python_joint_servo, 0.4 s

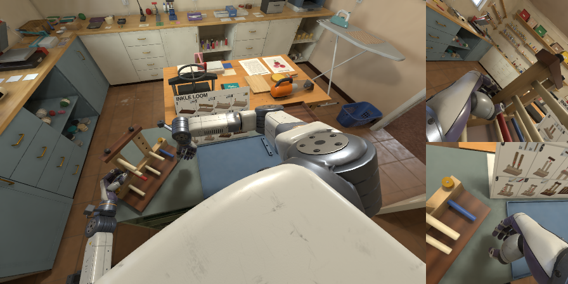R joints 46 39 -72 103 50 -84 125, 470 -124 979, -17 53 -83, 41 -73 -55, 25, tips 15 27 124, 22 66 125, 4 67 125, -13 67 121, -28 69 109. L joints -1 17 -16 83 -50 18 149, 559 116 996, 39 -91 -11, -92 -39 -2, 16, tips 18 -32 124, 21 -63 127, 4 -63 126, -13 -62 122, -27 -59 108. Torso joints 911. Base. Camera 105 -44 1611, 45 -34 -82, -61 -79 0
right.servo_j([0.810, 0.683, -1.251, 1.805, 0.869, -1.471, 2.173])
right.gripper.move(0.025)
right.move_thumb(0.015, 0.027, 0.124)
right.move_index(0.022, 0.066, 0.125)
right.move_middle(0.004, 0.067, 0.125)
right.move_ring(-0.013, 0.067, 0.121)
right.move_little(-0.028, 0.069, 0.109)
left.servo_j([-0.012, 0.298, -0.276, 1.451, -0.872, 0.311, 2.606])
left.gripper.move(0.016)
left.move_thumb(0.018, -0.032, 0.124)
left.move_index(0.021, -0.063, 0.127)
left.move_middle(0.004, -0.063, 0.126)
left.move_ring(-0.013, -0.062, 0.122)
left.move_little(-0.027, -0.059, 0.108)
torso.move(0.911)
base.move(0.000, 0.000, 0.000)

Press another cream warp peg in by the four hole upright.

right.servo_j([0.905, 0.837, -1.408, 1.907, 0.777, -1.654, 1.882])
right.move_middle(0.004, 0.068, 0.125)
left.servo_j([-0.017, 0.265, -0.248, 1.415, -0.855, 0.349, 2.588])
left.gripper.move(0.001)
left.move_thumb(0.019, -0.061, 0.112)
left.move_index(0.020, -0.041, 0.119)
left.move_middle(0.005, -0.054, 0.122)
left.move_ring(-0.012, -0.057, 0.120)
